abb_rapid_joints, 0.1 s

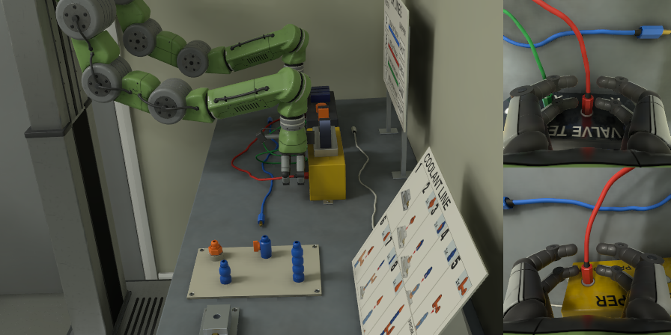R joints 9 8 49 46 131 132 35, 562 -273 893, -2 0 -100, 4 100 0, 24, tips 18 -20 130, 18 20 131, -18 20 131, -18 -20 130. L joints -7 11 42 53 52 -137 -30, 565 141 895, -3 0 -100, -2 100 0, 24, tips 18 20 130, 18 -20 130, -18 -20 130, -18 20 131. Torso joints 748. Base. Camera 594 -1754 1649, -8 90 -43, 100 6 -8
T_ROB_R: MoveAbsJ [8.9,8.2,49.4,46.2,131.4,132.5,34.7], vmax, fine, tool0;
T_ROB_R: g_MoveTo 24.2;
T_ROB_R: Set_thumb [18.1,-19.9,130.2];
T_ROB_R: Set_index [18.4,20.3,130.6];
T_ROB_R: Set_middle [-18.4,20.4,130.8];
T_ROB_R: Set_ring [-18.4,-20.0,130.3];
T_ROB_L: MoveAbsJ [-6.5,11.2,42.0,52.9,52.3,-137.3,-30.1], vmax, fine, tool0;
T_ROB_L: g_MoveTo 24.0;
T_ROB_L: Set_thumb [18.5,19.8,130.4];
T_ROB_L: Set_index [18.4,-20.2,130.4];
T_ROB_L: Set_middle [-18.4,-20.2,130.4];
T_ROB_L: Set_ring [-18.4,19.8,130.6];
Set_torso [748.2];
Set_base [0.0,0.0,0.0];

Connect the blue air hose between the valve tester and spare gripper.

T_ROB_R: MoveAbsJ [9.0,6.7,52.6,46.3,129.3,135.5,32.5], vmax, fine, tool0;
T_ROB_R: g_MoveTo 22.8;
T_ROB_R: Set_thumb [18.1,-19.7,130.5];
T_ROB_R: Set_index [18.4,19.8,130.5];
T_ROB_R: Set_middle [-18.4,19.7,130.3];
T_ROB_R: Set_ring [-18.4,-19.4,130.3];
T_ROB_L: MoveAbsJ [-6.6,9.2,45.7,53.1,54.5,-140.5,-27.7], vmax, fine, tool0;
T_ROB_L: g_MoveTo 22.2;
T_ROB_L: Set_thumb [18.3,19.7,130.5];
T_ROB_L: Set_index [18.4,-19.8,130.3];
T_ROB_L: Set_middle [-18.4,-19.9,130.1];
T_ROB_L: Set_ring [-18.4,19.6,130.6];
Set_base [0.3,0.0,0.0];
